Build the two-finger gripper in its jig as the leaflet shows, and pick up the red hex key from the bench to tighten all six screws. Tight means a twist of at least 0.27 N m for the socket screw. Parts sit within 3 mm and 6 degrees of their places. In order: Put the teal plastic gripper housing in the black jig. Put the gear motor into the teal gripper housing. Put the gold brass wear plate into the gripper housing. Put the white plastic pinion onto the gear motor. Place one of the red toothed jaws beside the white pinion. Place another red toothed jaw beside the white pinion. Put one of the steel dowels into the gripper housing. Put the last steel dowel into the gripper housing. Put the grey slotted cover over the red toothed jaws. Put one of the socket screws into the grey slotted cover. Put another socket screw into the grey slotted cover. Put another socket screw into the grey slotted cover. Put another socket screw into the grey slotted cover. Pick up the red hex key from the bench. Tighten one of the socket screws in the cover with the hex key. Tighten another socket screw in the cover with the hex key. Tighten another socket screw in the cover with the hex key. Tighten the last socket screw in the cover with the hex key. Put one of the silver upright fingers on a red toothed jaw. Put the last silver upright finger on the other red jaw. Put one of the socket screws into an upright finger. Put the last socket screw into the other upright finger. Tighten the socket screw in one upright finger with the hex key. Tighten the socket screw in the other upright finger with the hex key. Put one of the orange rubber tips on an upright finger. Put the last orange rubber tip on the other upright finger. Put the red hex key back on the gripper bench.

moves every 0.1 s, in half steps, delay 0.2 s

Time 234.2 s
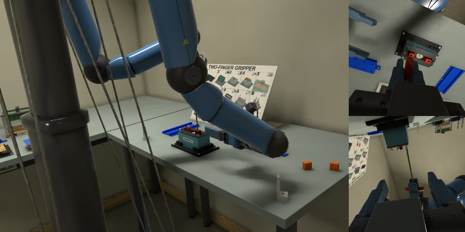C517 R527581486444499583417500444080e505525422 L512565504501600499421501562016e434524495

L500500500500402500500
L500500500498402501500
L500498500498402501500
L500498500501402502500
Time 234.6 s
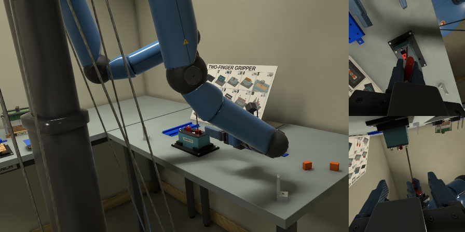C517 R527581486444499583417500444080e505525422 L512565504501600500402501482016e434524495

L500500500501402502500
L500500500500402500500
L500500500499402498500
L497500500500402500500
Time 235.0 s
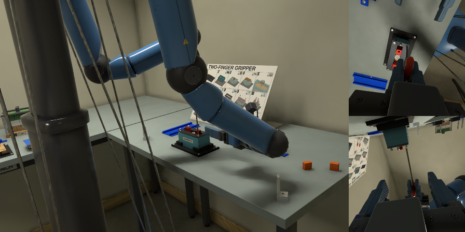C517 R527581486444499583417500444080e505525422 L512565504500600500441500419016e434524495

L498498501498402501500
L500498500498402501500
L500500500500402500500
L500500500500402500500
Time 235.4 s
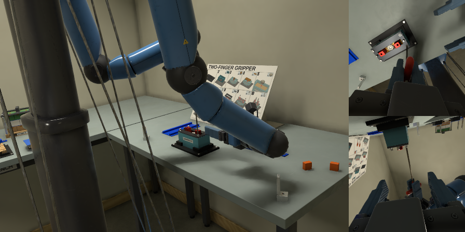C517 R527581486444499583417500444080e505525422 L512565505500600500503500400016e434524495

L499500498500402500500
L499498498500402500500
L500498500500402500500
L500500500500400500500
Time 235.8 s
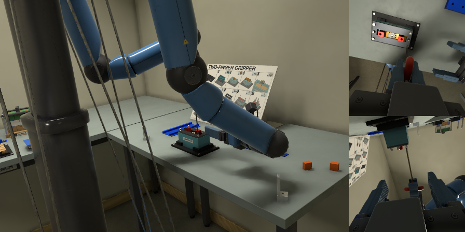C517 R527581486444499583417500444080e505525422 L512565504500600500571500430016e434524495

L500500500500400500500
L500500500500402500500
L500498500500402500500
L500498500500404500500
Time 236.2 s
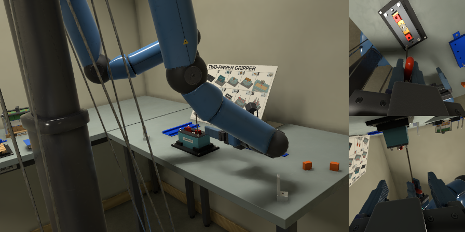C517 R527581486444499583417500444080e505525422 L512565504500600500600500508016e434524495

L500498500500414500500
L500500500500428500500
L500500500500444500500
L500500500500462500500
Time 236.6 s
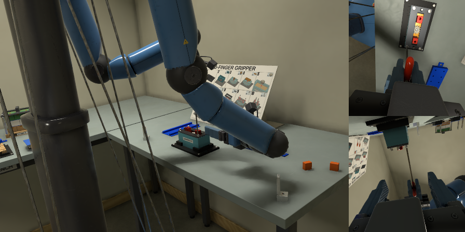C517 R527581486444499583417500444080e505525422 L512565504500600500577500564016e434524495

L499500498500480500500
hold
L500498500
hold
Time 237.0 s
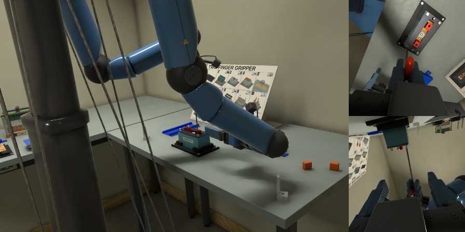C517 R527581486444499583417500444080e505525422 L512565504500600500553500585016e434524495

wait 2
L500502500
hold
L500502500
L500504500
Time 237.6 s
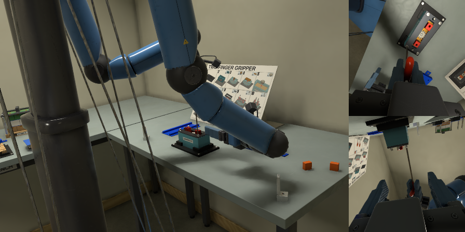C517 R527581486444499583417500444080e505525422 L512565504500600500553500585016e434524495

L500506500
L500506500500502500500
L500502500500510500500
L500502500500518500500
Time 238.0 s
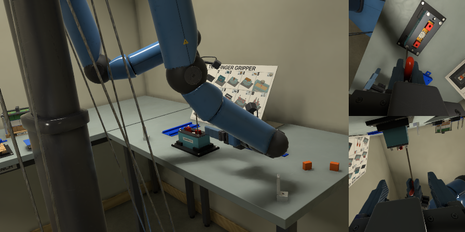C517 R527581486444499583417500444080e505525422 L512566504500600500553500585016e434524495

L500502500500522500500
L500502500500522500500
hold
L498502501499504498500
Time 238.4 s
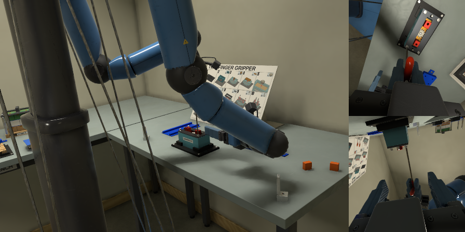C517 R527581486444499583417500444080e505525422 L512566504500600500563500578016e434524495

hold
L500502500
L500502500500502500500
L500502500500514500500
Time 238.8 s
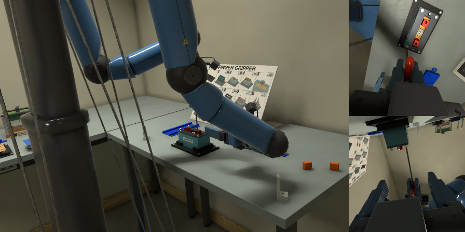C517 R527581486444499583417500444080e505525422 L512566504501600499567500574016e434524495

L500502500500530500500
L502502499502550499500
L502502499502568499500
L500502500500586500500
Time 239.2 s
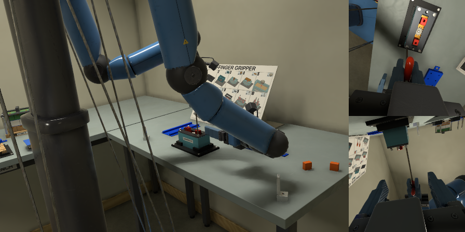C517 R527581486444499583417500444080e505525422 L512566504500600499578500562016e434524495

L500502500500598500500
L500502500500602500500
L500502500500604500500
L500502500500604500500
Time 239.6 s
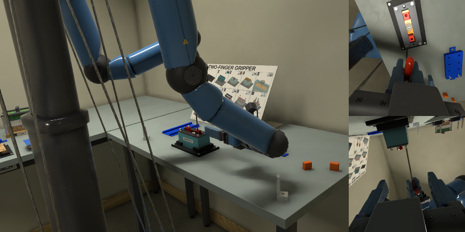C517 R527581486444499583417500444080e505525422 L512566504500600500600500510016e434524495

L500502500500602500500
L500502500500602500500
L500502500500604500500
L500502500499604498500
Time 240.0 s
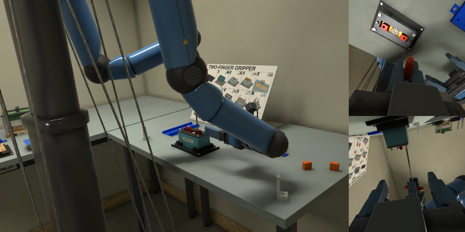C517 R527581486444499583417500444080e505525422 L512566504500600500577500436016e434524495

L500502500499602498500
L500502500502604499500
L500502500502604499500
L500502500500602500500
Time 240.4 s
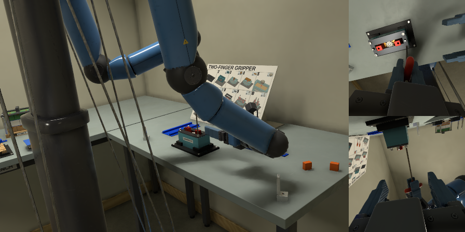C517 R527581486444499583417500444080e505525422 L512566505500600499509499400016e434524495

L500502500500602500500
L500502500500604500500
L500502500499604498500
L500502500499602498500
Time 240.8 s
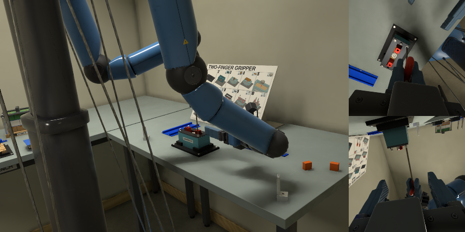C517 R527581486444499583417500444080e505525422 L512566504500600500436500423016e434524495

L502502499502602499500
L502502499502604499500
L502502499500604500500
L500502500499602498500
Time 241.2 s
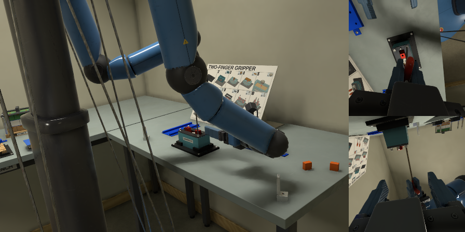C517 R527581486444499583417500444080e505525422 L512566504500600500400500502016e434524495

L500502500499602498500
L500502500499592498500
L500502500500576500500
L500502500500558500500
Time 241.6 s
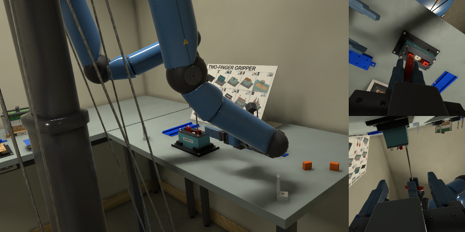C517 R527581486444499583417500444080e505525422 L512566504500600500424500565016e434524495

L500500500500540500500
L500498500500520500500
L500496500
L500494500
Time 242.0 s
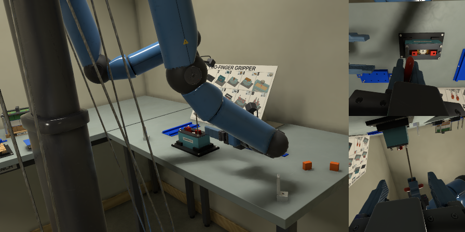C517 R527581486444499583417500444080e505525422 L512566504500600500460500592016e434524495

L500492500
L500494500500486500500
L500498500500470500500
L500500500500452500500
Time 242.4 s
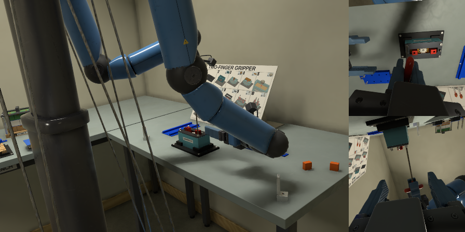C517 R527581486444499583417500444080e505525422 L512565504500600500461500592016e435524495

L499500498500436500500
L499500498500420500500
L500500500500408500500
L500498500500402500500
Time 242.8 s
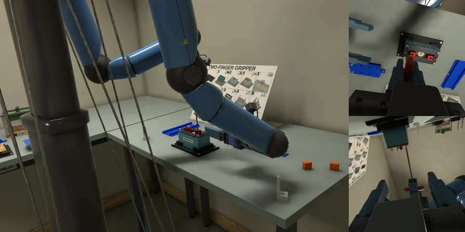C517 R527581486444499583417500444080e505525422 L512565504500600500433500574016e434524495

L500498500500402500500
L500500500500402500500
L500500500500402500500
L500500500498402501500
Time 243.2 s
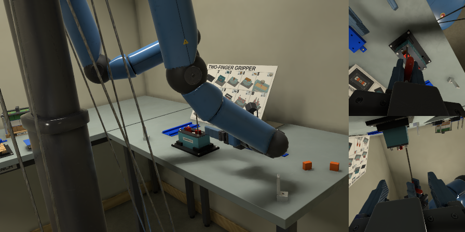C517 R527581486444499583417500444080e505525422 L512565504501600500400501500016e434524495

L500498500498402501500
L500498500500402500500
L499500498500402500500
L499500498500402500500
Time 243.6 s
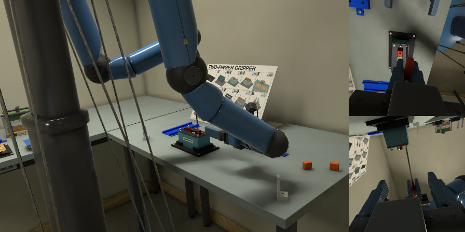C517 R527581486444499583417500444080e505525422 L512565505500600500427500432016e434524495

L500500500500402500500
L500500500500402500500
L500498500500402500500
L500498500498402501500
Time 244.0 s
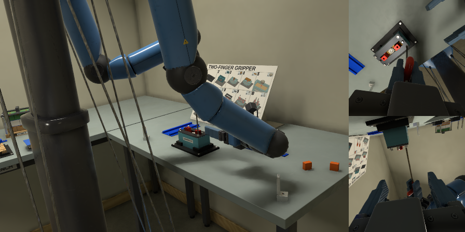C517 R527581486444499583417500444080e505525422 L512565504500600500484500401016e434524495

L500500500497402500500
L498500501500402500500
L498500501500402500500
L500498500500402500500
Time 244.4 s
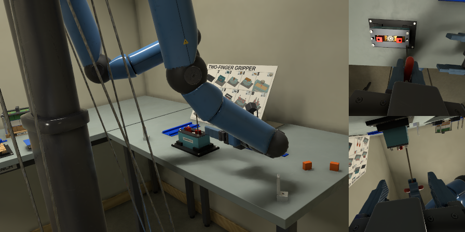C517 R527581486444499583417500444080e505525422 L512565504500600499557499418016e434524495

L499498498500402500500
L502498499500402500500
L500500500500402500500
L500500500500402500500
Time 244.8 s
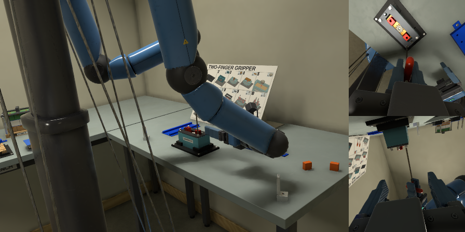C517 R527581486444499583417500444080e505525422 L512565504500600500598500479016e434524495

L500500500500404500500
L500498500500412500500
L500498500500426500500
L500500500500446500500
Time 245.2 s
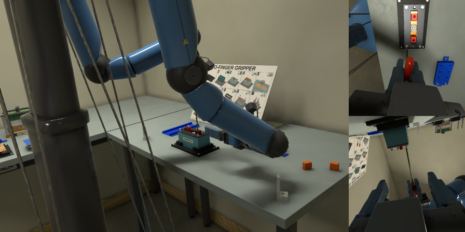C517 R527581486444499583417500444080e505525422 L512565504500600500586500551016e434524495

L500500500500462500500
L499500498500480500500
hold
hold
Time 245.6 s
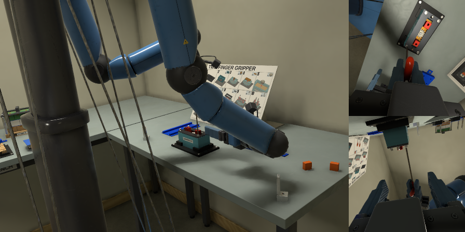C517 R527581486444499583417500444080e505525422 L512565504500600500554500584016e434524495

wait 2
L500500500
L500502500
L500504500
L500506500
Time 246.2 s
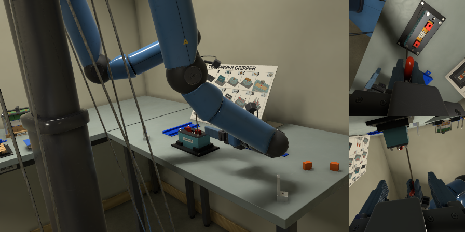C517 R527581486444499583417500444080e505525422 L512565504500600500554500584016e434524495

L500506500
L500504500500508500500
L500502500500518500500
L500502500500522500500
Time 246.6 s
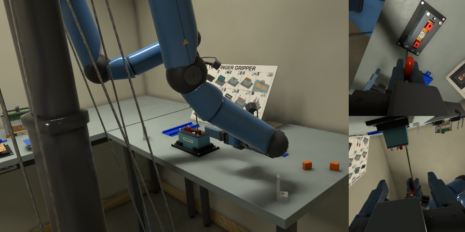C517 R527581486444499583417500444080e505525422 L512566504500600500554500584016e434524495

L500502500500522500500
L500502500500514500500
hold
hold
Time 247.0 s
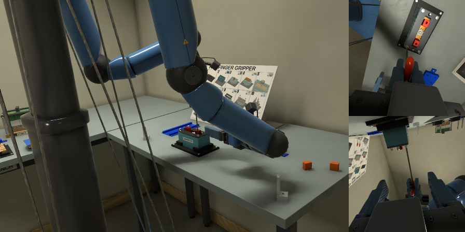C517 R527581486444499583417500444080e505525422 L512566504500600500567500574016e434524495

L500502500499514498500
L500502500499532498500
L500502500500550500500
L500502500500568500500
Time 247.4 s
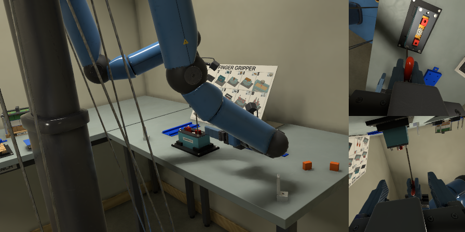C517 R527581486444499583417500444080e505525422 L512566504500600500573500569016e434524495

L500502500500586500500
L500502500500598500500
L500502500500602500500
L500502500500604500500
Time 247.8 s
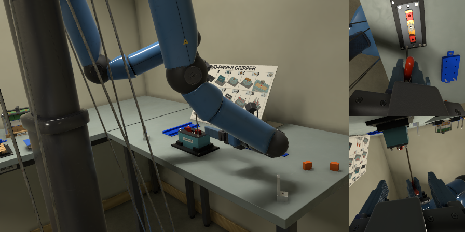C517 R527581486444499583417500444080e505525422 L512566504500600500600500509016e434524495

L500502500500604500500
L500502500500604500500
L500502500500604500500
L500502500500604500500
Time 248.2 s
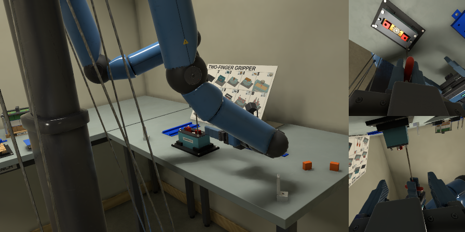C517 R527581486444499583417500444080e505525422 L512566504500600500577500436016e434524495

L500502500500604500500
L500502500499602498500
L500502500499602498500
L500502500502604499500
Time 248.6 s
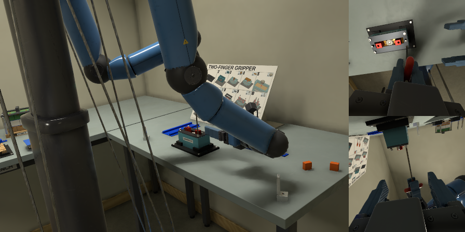C517 R527581486444499583417500444080e505525422 L512566504500600500518500402016e434524495

L502502499502604499500
L500502500500604500500
L501502502500604500500
L500502500499604498500
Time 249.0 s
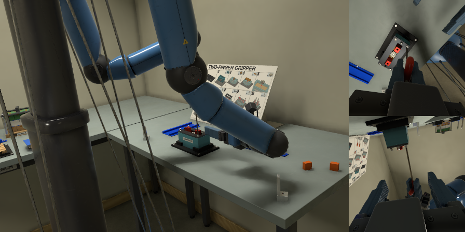C517 R527581486444499583417500444080e505525422 L512566504500600500444500417016e434524495

L500502500499604498500
L500502500500604500500
L502502499500602500500
L500500500502602499500
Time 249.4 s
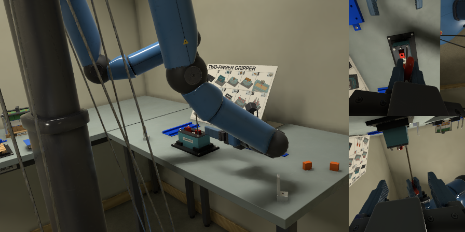C517 R527581486444499583417500444080e505525422 L512566505500600500402500482016e434524495

L500500500499604498500
L500500500499602498500
L500500500500590500500
L500500500500576500500
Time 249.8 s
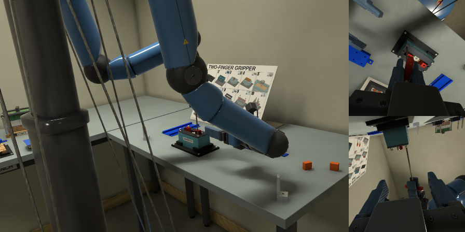C517 R527581486444499583417500444080e505525422 L512566504500600500424500565016e434524495

L500500500500558500500
L499500498500538500500
L499498498500520500500
L500496500
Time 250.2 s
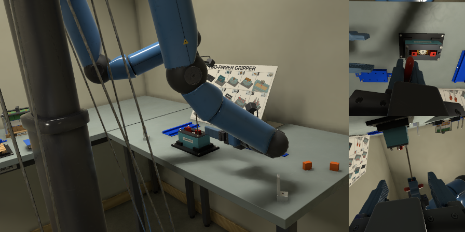C517 R527581486444499583417500444080e505525422 L512566504500600500458500591016e434524495

L500494500
L500492500500496500500
L500494500500486500500
L500498500500472500500
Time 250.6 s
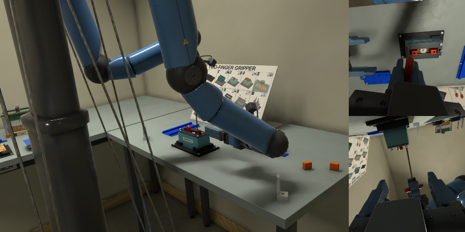C517 R527581486444499583417500444080e505525422 L512565504500600499462501593016e434524495

L500500500500452500500
L500500500500434500500
L500500500500418500500
L499500498500408500500
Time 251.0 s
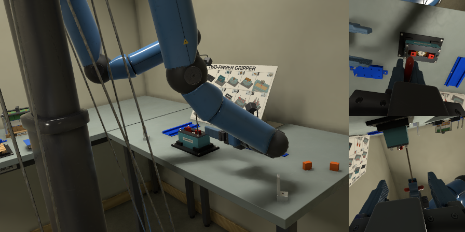C517 R527581486444499583417500444080e505525422 L512565504500600499438501578016e434524495

L499500498500404500500
L500500500500402500500
L500498500500402500500
L500498500500402500500
